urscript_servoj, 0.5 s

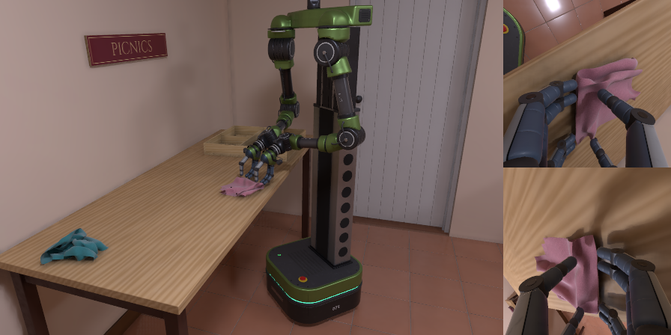R joints -42 -28 110 -63 -29 -111, 388 -51 38, 48 12 -87, -84 -23 -50, 29, tips 0 -24 146, 12 23 147, -12 23 147. L joints -61 -23 107 -71 -74 -90, 358 64 39, 49 13 -86, 84 20 50, 29, tips 0 24 146, 12 -23 146, -12 -23 147. Torso joints 708. Base. Camera 1087 1612 726, -38 -86 -34, -91 41 -3
servoj([-0.7340, -0.4936, 1.9229, -1.0951, -0.5068, -1.9388]) # right
rq_move(196) # right
set_thumb([0.000, -0.024, 0.146]) # right
set_index([0.012, 0.023, 0.147]) # right
set_middle([-0.012, 0.023, 0.147]) # right
servoj([-1.0681, -0.3941, 1.8630, -1.2392, -1.2895, -1.5753]) # left
rq_move(196) # left
set_thumb([0.000, 0.024, 0.146]) # left
set_index([0.012, -0.023, 0.146]) # left
set_middle([-0.012, -0.023, 0.147]) # left
set_torso([0.708])
set_base([0.000, 0.000, 0.0000])

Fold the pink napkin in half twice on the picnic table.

servoj([-0.7821, -0.5487, 1.9928, -1.1030, -0.5557, -1.9218]) # right
rq_move(195) # right
set_thumb([0.000, -0.025, 0.146]) # right
set_index([0.012, 0.022, 0.146]) # right
servoj([-1.1501, -0.4093, 1.9099, -1.2311, -1.3763, -1.5785]) # left
rq_move(194) # left
set_index([0.012, -0.023, 0.147]) # left
set_middle([-0.012, -0.024, 0.146]) # left
set_base([0.000, 0.000, 0.0007])
